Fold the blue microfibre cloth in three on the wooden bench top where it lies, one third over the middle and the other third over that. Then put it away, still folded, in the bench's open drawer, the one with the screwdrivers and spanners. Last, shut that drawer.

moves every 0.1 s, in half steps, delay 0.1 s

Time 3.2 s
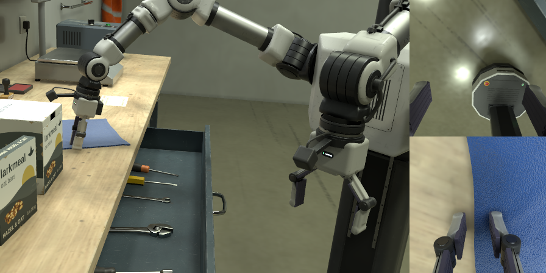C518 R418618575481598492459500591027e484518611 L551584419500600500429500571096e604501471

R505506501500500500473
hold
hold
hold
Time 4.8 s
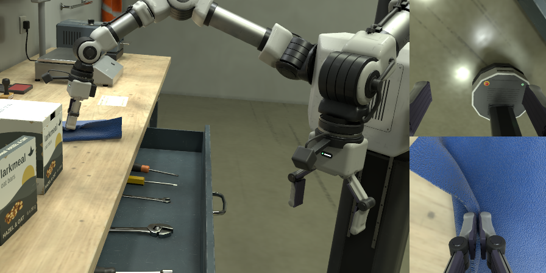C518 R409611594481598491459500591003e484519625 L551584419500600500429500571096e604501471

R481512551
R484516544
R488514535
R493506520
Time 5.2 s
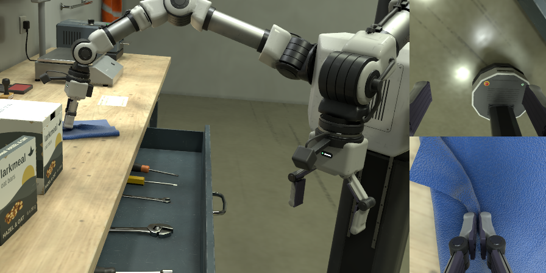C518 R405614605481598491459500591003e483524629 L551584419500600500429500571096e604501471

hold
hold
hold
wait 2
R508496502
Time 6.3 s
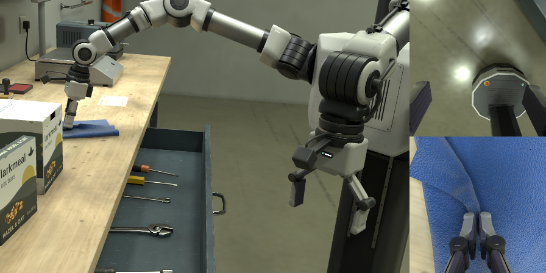C518 R404614607481598492459500591003e483525630 L551584419500600500429500571096e604501471

hold
hold
hold
R505496501
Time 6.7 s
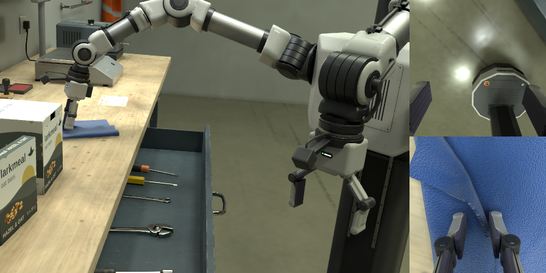C518 R404615607481598492459500591026e483525630 L551584419500600500429500571096e604501471

R499488514
R490476534
R482474555499500503500
R477478572499500505500
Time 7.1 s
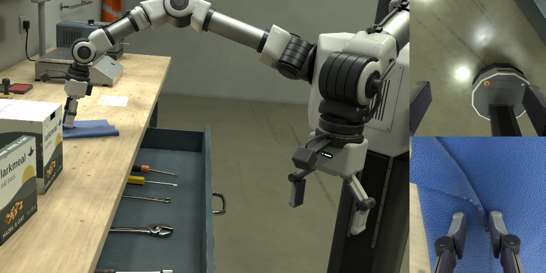C518 R403613610481598492459500591026e483525632 L551585419500600500429500571096e604501471

R476488584497500507500
R476492589495500508500
R480496577497502507500
R487498557500502507500
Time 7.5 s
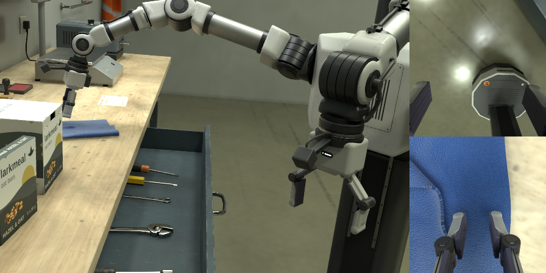C518 R398610623478597490458500591026e484529640 L551584419500600500429500571096e604501471

R495498531
R500496512
hold
R504496500
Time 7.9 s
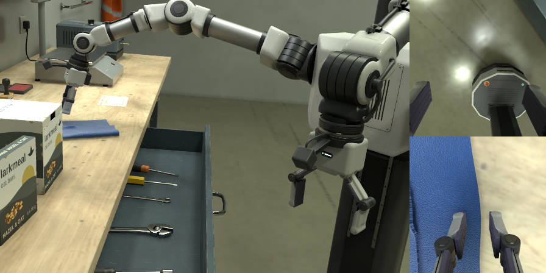C518 R395611633475596489459500591026e484532643 L551584419500600500429500571096e604501471

hold
hold
R506514499
R508532498
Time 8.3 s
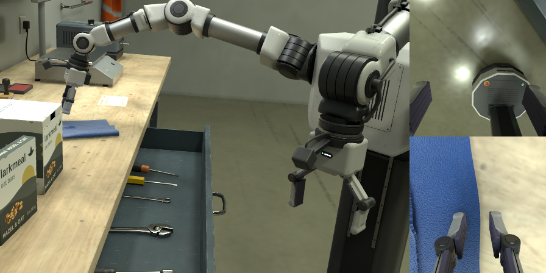C518 R395611633475596489459500591026e484532643 L551584419500600500429500571096e604501471

R508540498
R505534497
R505520497
hold
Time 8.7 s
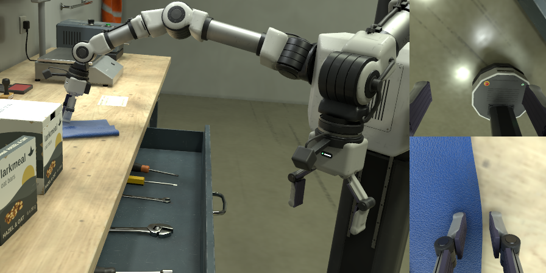C518 R395618632475596489459500591026e483535641 L551584419500600500429500571096e604501471

hold
R504502502
hold
R505502501500500500474
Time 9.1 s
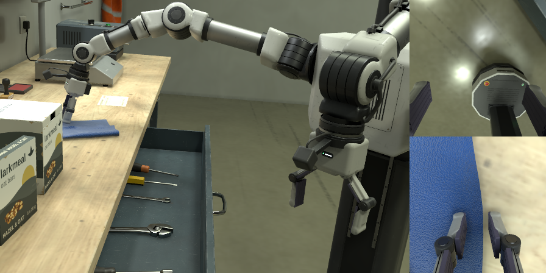C518 R396618632475596489459500591026e483536641 L551584419500600500429500571096e604501471

hold
hold
hold
R506492494
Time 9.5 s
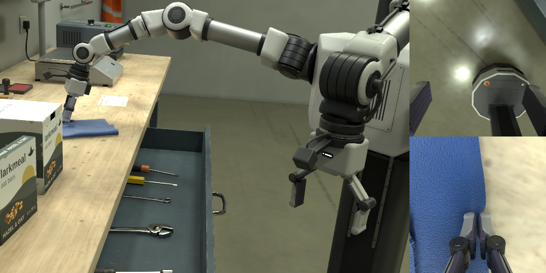C518 R396618632475596488459500591003e483536641 L551584419500600500429500571096e604501471

R512476481
R520464467
R526458457
R531466451
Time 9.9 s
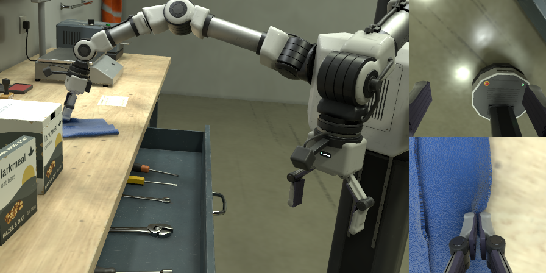C518 R397614628475596489459500591003e484532642 L551585419500600500429500571096e604501471

R531476447
R532486444
R532492444
R532498444
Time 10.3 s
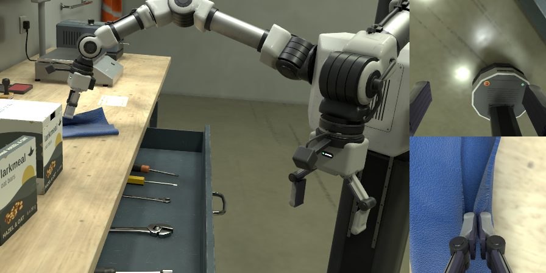C518 R402610618475596489459499591003e486525642 L551584419500600500429500571096e604501471

R532498444
R532500444
R533504446
R529506448
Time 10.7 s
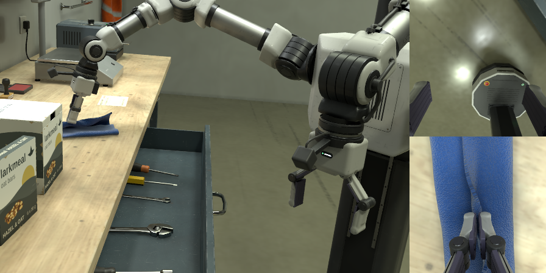C518 R407611607475596489459500591003e486521639 L551584419500600500429500571096e604501471

R527506451
R521502464
R515498482
R507496496
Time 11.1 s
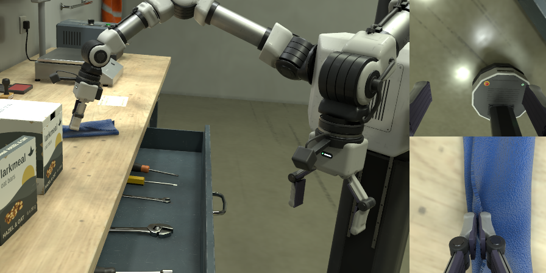C518 R411613598475596489459500591003e486519634 L551585419500600500429500571096e604501471

hold
hold
hold
R504496500500500500540
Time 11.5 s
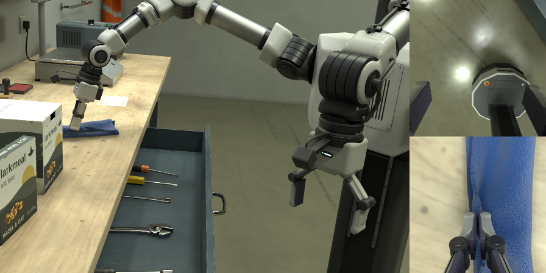C518 R412612597475596489459500591003e486518634 L551584419500600500429500571096e604501471

R504496500500500500540
R505496501500500500540
R505498501500500500531
hold
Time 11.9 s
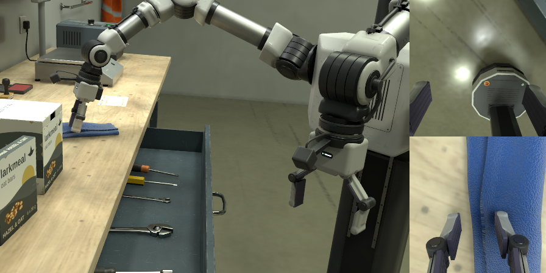C518 R412612597475596489459500591047e486518634 L551584419500600500429500571096e604501471

hold
R505494497
R512480486
R522466475501498502500
R526468482503486501500
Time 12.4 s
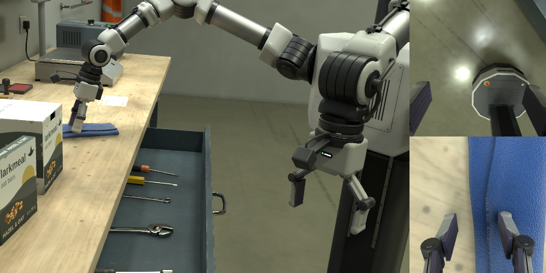C518 R412612596475596489459500591046e486518633 L551584419500600500429500571096e604501471

R526478496504474500500
R522490510505466497500
R522494517507462496500
R522496522507460496500
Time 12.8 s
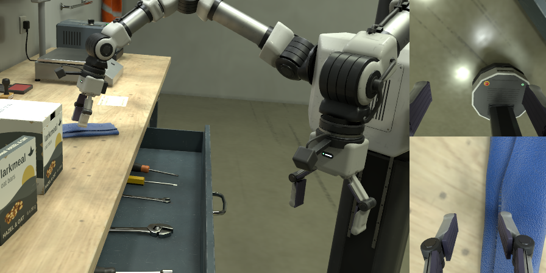C518 R416607594477596488446498584046e488515636 L551584419500600500429500571096e604501471

R522494522508460498500
R522496524508462498500
R520496523508462498500
R523498523508462498500
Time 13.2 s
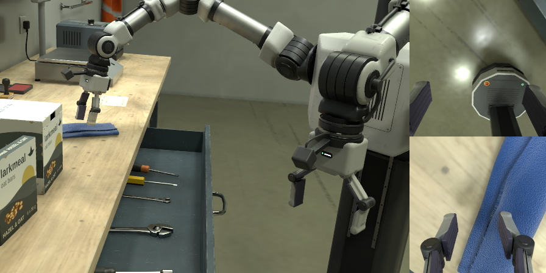C518 R420607598482598487425495566046e489516642 L551584419500600500429500571096e604501471

R523496523508462498500
R522496524508460498500
R522496524509462495500
R522496524510462497500
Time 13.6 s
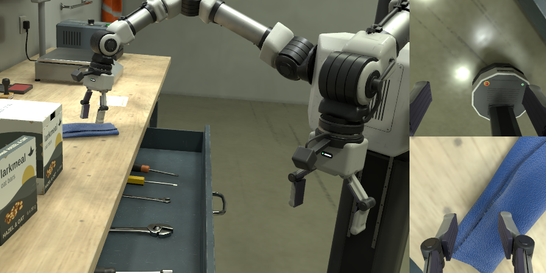C518 R424607603487598488410494544046e491517647 L551584419500600500429500571096e604501471

R522496524508462498500
R523496523508460498500
R524498525508462498500
R522496524508462498500
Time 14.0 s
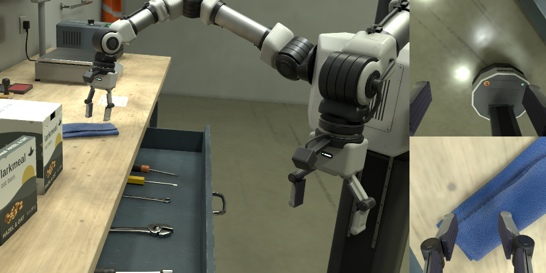C518 R427606607492599490402494518046e492519652 L551585419500600500429500571096e604501471

R522496524507462496500
R522496524508460498500
R523498523508460498500
R522496524508462498500
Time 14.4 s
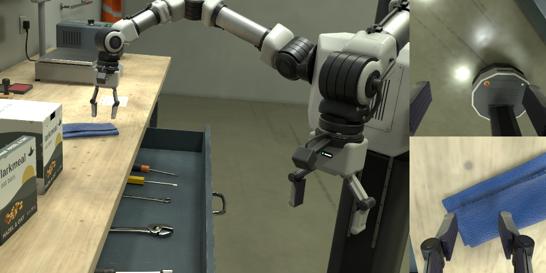C518 R430606611496600493400496495046e493521657 L551584419500600500429500571096e604501471

R522496524510464497500
R520496523508466498500
R518496519505472497500
R513496511503482498500
